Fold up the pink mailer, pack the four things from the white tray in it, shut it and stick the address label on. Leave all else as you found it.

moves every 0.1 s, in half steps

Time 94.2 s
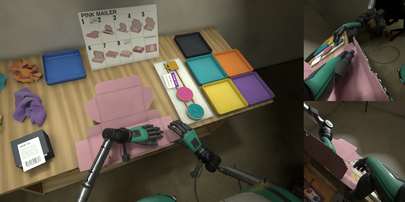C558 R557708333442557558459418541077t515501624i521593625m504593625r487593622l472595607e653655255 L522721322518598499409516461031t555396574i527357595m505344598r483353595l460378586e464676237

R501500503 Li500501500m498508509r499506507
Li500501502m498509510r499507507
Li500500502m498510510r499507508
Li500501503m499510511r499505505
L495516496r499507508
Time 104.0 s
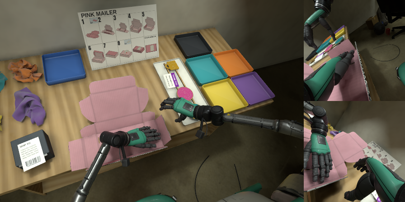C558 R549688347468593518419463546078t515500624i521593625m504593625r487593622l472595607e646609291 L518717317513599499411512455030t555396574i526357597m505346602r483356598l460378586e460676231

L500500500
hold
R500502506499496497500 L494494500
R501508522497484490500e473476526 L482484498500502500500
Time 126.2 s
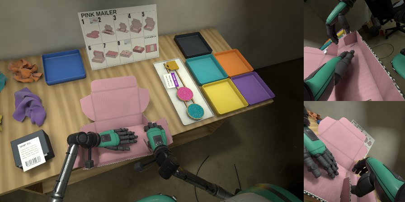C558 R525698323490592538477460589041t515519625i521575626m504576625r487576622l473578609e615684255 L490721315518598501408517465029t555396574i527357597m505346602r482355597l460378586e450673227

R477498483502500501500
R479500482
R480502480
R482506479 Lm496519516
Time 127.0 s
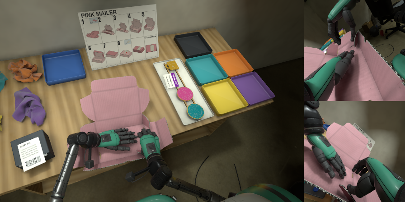C558 R519699316490591539477459588041t515519624i521575626m504576625r487576622l473578609e610686253 L491721315518598501408517465029t555396574i527357597m504347602r482355597l460378586e450673228

R499500502
R505494510498498499500t500494500i500504500m500504500r500504500l500505500 Lm497518516
R521474535496490499500t500487500i500510500m500510500r500510500l500510500
R539456555494480498500t500480500i500515500m500514500r500515500l501511500
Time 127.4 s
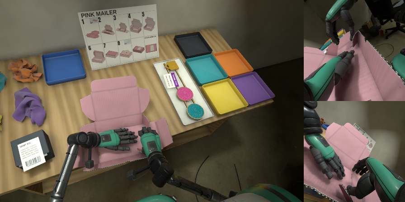C558 R520697318489592538475460588051t516513624i521580626m504580625r487580622l472583610e612685255 L490721315518598501408517465029t555396574i527357597m504347602r482355597l460378586e450673228

R549450552494472498500t500480500i500517500m500517500r500517500l501511498
R551454536494468498500t500485500i500513500m500516500r500516500l500511496
R552460521494466498500i500509500l499510496 Lr500500501
R550464514496464499500i500505500l499507497
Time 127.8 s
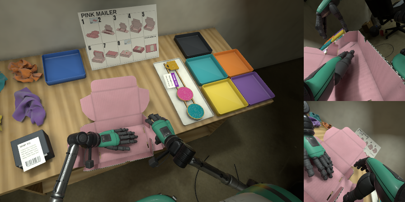C558 R530687326483593532456464582092t515492624i521599626m504600625r487600622l473597606e627677263 L490721315518598501408517465029t555396574i527357597m504347602r482355597l460378586e450673228

R547472511496462499500t500500501
R541478509496462499500e590410527 Lr500503503
R535484509498462499500 Lr500504504
R531486507497462501500 Lr500502502
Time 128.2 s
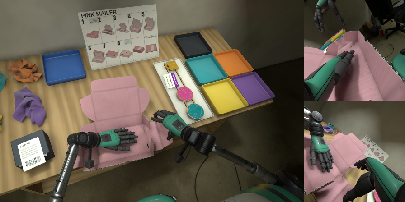C558 R539682327477594525435466567094t515492624i521601626m504601625r487601622l472601604e644659269 L491721315518598501408517465029t555396574i527357597m504347602r483355598l460378586e450673228

R532488505497462501500 Lm496518516r499499499
R528488506499468502500 Lr499500499
R517492506499482502500 Lr499499498
hold
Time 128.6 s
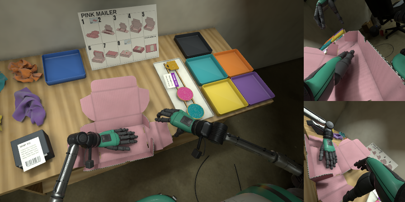C558 R544680328471594519422465552093t515492624i521601626m504601625r487601622l472601604e654641272 L490721315518598501408517465029t555396574i527357597m504347602r482355597l460378586e450673228

Lm497518517r500500501
hold
hold
R500504504 Lm497518516r501500499
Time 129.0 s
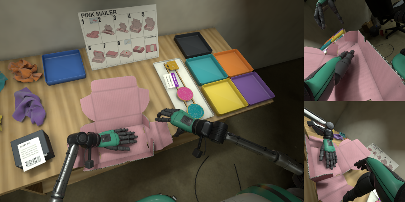C558 R544680328471594519422465552093t515492624i521601626m504601625r487601622l472601604e654641272 L490721315518598501408517465029t555396574i527357597m504346602r482354597l460378586e450673228

R501506509499498497500e494516498 Lm497517516r501500500
R504508512e489532494 Lr501501500
R505512515497494497500e485544488 Lr500500499
R507518515495492496500e478554483 Lm497518516
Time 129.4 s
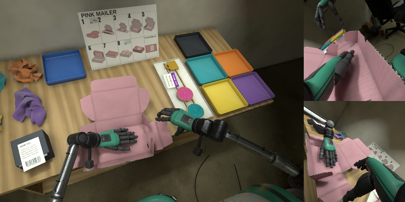C558 R545681329472595517420467551093t515492624i521601626m504601625r487601622l472601604e652646271 L490721315518598502408518465029t555396574i527357597m504346602r482355598l460378586e450673227

R508520514495488496500e472562479
R509524510494484500500e466572470 Lr500499498
R511526504492478504500e460576464 Lm496516514
R511526498494474511500e454574457 Lr500499497
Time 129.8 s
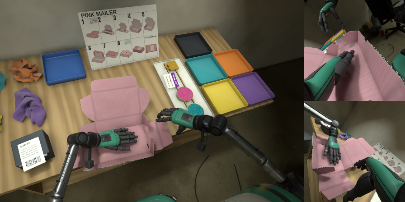C558 R547685331471595510415469543093t515492624i521601626m504601625r487602622l472601604e646660265 L490720315518598502408518465029t555396574i527357597m504347603r482356599l460378586e450673227

R512524492496472518500e450572452 Lr500499497
R511520487500472523500e445568448 Lm496517515r500499497
R513516483504472529500e443560447 Lr500498495
R513514481508474535500e443552447 Lr500497494
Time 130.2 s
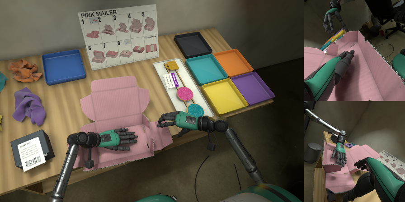C558 R549689328455589502414456526093t515492624i521601626m504601625r487602622l472601604e635674254 L490721315518598502408517465029t555396574i527357597m504347602r482354597l460378586e450673227

R513510483512480536500e444542450 Lr500497494
R514508484515486535500e449534453 Lr500500501
R514504486514490533500 Lr500501503
R512504490513494528500e464518470 Lr500503504
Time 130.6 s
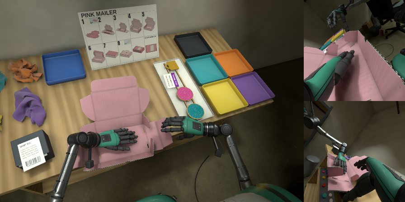C558 R551690324433574504427433511093t515492624i521601626m504601625r487602622l472601604e625681244 L490721315518598501408517465029t555396574i527357597m504346601r482353595l460378586e450673228

R508502495510498519500 Lr500502503
R505502498507500511500
hold
Lm497518516r500501500
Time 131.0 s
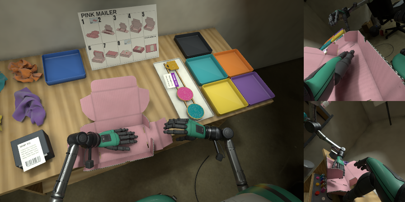C558 R552690323426567508434426507093t515492624i521601626m504601625r487602622l472601604e621683241 L490721315518598501408517465029t555396574i527357597m504346601r482354597l460378586e450673228

Lr500501500
hold
R499504502499500502500t500497499i500504499m500504500r500504500l500503499 Lr500501501
R494520500499498508500t500495499i500505499m500506500r500505500l500503498 Lr500500501
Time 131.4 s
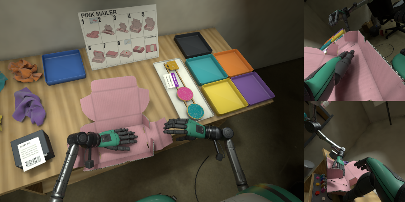C558 R552690323426567507434425507095t515492624i521602626m504602625r487603622l472601604e621683241 L490721315518598501408517465029t555396574i527357597m504346602r482355597l460378586e450673228

R486540497501498515500l500503498
R482550496501498520500m500502500
R481548495501500520500
R472540494501500515500
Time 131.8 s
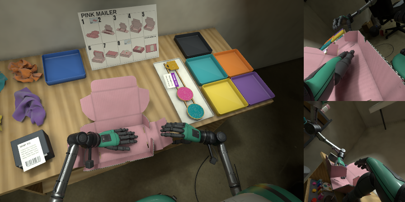C558 R549698322418557507443418505096t516488623i521605624m504606625r487607622l473601604e615685240 L490721315518598501408517465029t555396574i527357597m504346602r482355597l460378586e450673228

R464532493502498511500e481506499
R458528493501498509500e492504504
R459526491500500506500
R463514491
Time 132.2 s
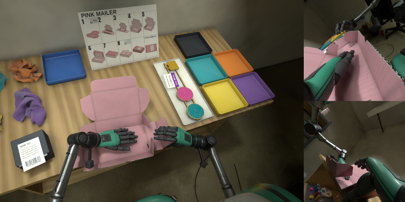C558 R540704320414551507450414504096t516488623i521606624m504606625r487607622l473601604e611686240 L490721315518598501408517465029t555396574i527357597m504346602r482355597l460378586e450673227

R471498491e501498496
R482484496500500500500
R494474500
R497468501 Lm498518516
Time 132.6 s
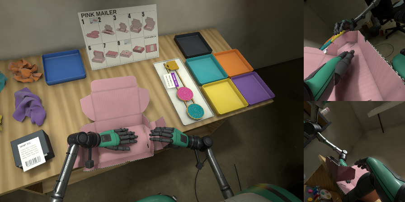C558 R537702318414550507450414504096t515486622i521606624m504606625r487607622l473601604e612686239 L490721315518598501408517465029t555396574i527357597m504346602r482355597l460378586e450673228

R497468503t500502501
R492468505
R486470508t500504501
R481472510t500505502 Lr499501500
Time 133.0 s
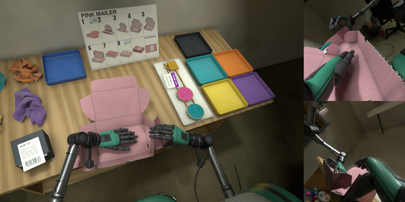C558 R535695319414550507450414504096t516484621i521606624m504606625r487607622l473601604e612686239 L490721315518598501408517465029t555396574i527357597m504347602r483355597l460378586e450673228

R478476513t499507502
R475480516t499507503
R477484517t499507502e498502518 Lr500502501
R485490512t498506502
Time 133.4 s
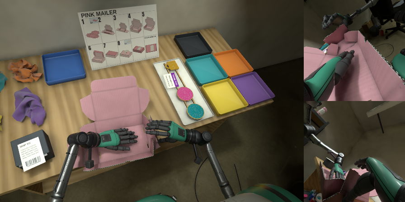C558 R531691321414550507450414504096t516487623i521606624m504606625r487607622l473601604e611686243 L490721315518598501408517465029t555396574i527357597m504347602r482356597l460378586e450673228

R494496504t498506502 Lr500499499
Lr500497498
Lr500500501
R497500503t499504501
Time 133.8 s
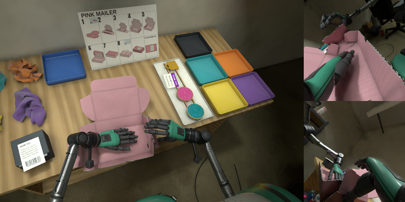C558 R530690322414550507450414504096t515488623i521606624m504606625r487607622l473602604e611686243 L490721315518598501408517465029t555396574i527357597m505346602r482354596l460378586e450673228

R490498509 Lm497519516r500501502
R482494515 Lr500501501
R476492519 Lr500500501
R474494518
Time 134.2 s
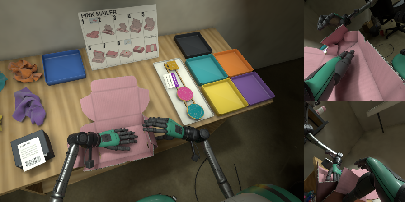C558 R527689324414550507450414505096t515488623i521606624m504606625r487607622l473602604e610687246 L491721315518598501408517465029t555396574i527357597m504347602r482355597l460378586e450673228

R475496516 Lm497519516
R473498516 Lr500499499
R472500513501500498500 Lm497519517r501500500
R471502510500500494500 Lr500499498
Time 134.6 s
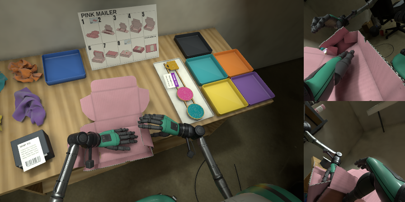C558 R522688326414551507449414504096t515488623i521606624m504606625r487607622l473602604e607687249 L491721315518598501408517465029t555396574i527357597m504347602r482354597l460378586e450673228

R481502506
R490502503t499504501 Lm497519517r500501500
Lr500501501
L499518497
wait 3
Rt499505502
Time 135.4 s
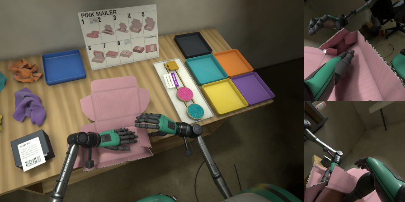C558 R520689327416553507447415504096t515487623i521606624m504606625r487607622l472602603e607687250 L490721315518598501408517465029t555396574i527357597m504347602r482355597l460378586e450673228

hold
hold
hold
R511502506
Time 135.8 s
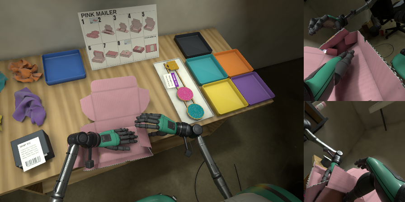C558 R520688327416553507447415504096t515488623i521606624m504606625r487607622l472603603e607687250 L490721315518598501408517465029t555396574i527357597m504347602r482355597l460378586e450673228

R524500509
R534500512t500504501
R536498511
R534492511498500499500
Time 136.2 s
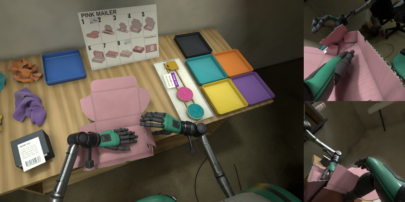C558 R526688329415553507447415504096t514491624i521606624m504606625r487607622l472603603e609686251 L490721315518598501408517465029t555396574i527357597m504347602r482355597l460378586e450673228

R532488512499500497500t501501500
R530486511500500496500t501500500
R527482512498500493500t500497499 L499512497
R516466508499498487500t500496499 L499484497
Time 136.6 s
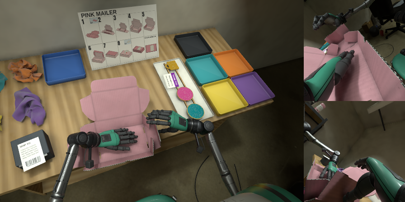C558 R533685330417556507445417505096t515491624i521606624m504606625r487607622l472603603e613685252 L490720315518598501408517465029t555396574i527357597m504347602r482355597l460378586e450673228

R502448507499496478500 L497452497
R492438504499496474500 L488428498495494513500m499516513
R493438502497496473500 L479418499497488514500m501510507
R493454495498494476500 L473416499500484513500m502490493
